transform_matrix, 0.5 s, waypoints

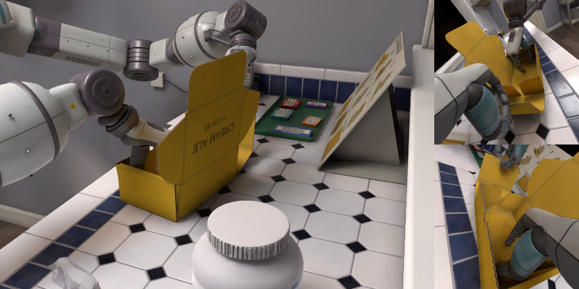R 705 89 23, 0 0 -100, 68 73 0, 23, tips 22 27 153, 22 86 154, 9 54 93. L 748 333 106, 4 -15 -99, -28 95 -15, 0, tips 24 -44 133, 29 -65 135, 9 -55 83. Base. Camera 1149 -580 474, -39 82 -41, 90 43 0
right matrix: -0.730 0.684 0.004 0.705 0.684 0.730 0.001 0.089 -0.003 0.003 -1.000 0.023; gripper: 0.023; thumb: 0.022 0.027 0.153; index: 0.022 0.086 0.154; middle: 0.009 0.054 0.093
left matrix: -0.958 -0.284 0.044 0.748 -0.288 0.946 -0.148 0.333 0.001 -0.155 -0.988 0.106; gripper: 0.000; thumb: 0.024 -0.044 0.133; index: 0.029 -0.065 0.135; middle: 0.009 -0.055 0.083
base: 0.000 0.000 0.000

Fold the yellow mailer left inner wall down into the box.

right matrix: -0.730 0.684 0.000 0.704 0.684 0.730 -0.006 0.087 -0.004 -0.005 -1.000 0.008; gripper: 0.029; thumb: 0.023 0.021 0.154; index: 0.022 0.087 0.155
left matrix: -0.958 -0.286 -0.016 0.740 -0.287 0.957 0.054 0.270 0.000 0.056 -0.998 0.137; thumb: 0.026 -0.053 0.129; index: 0.030 -0.056 0.131; middle: 0.009 -0.056 0.079
